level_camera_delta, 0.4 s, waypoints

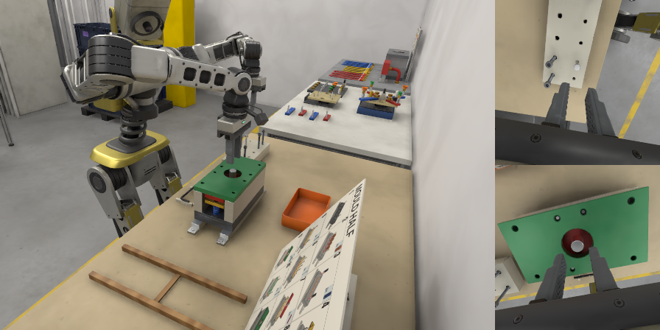R -13 401 792, 1 100 0, -41 1 -91, 31. L 28 385 1186, 0 100 0, -89 0 45, 23. Base. Camera 1436, 3 47 88, 100 -6 0

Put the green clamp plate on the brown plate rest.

R500500501500500500494 L500500500500501500500 B500500500
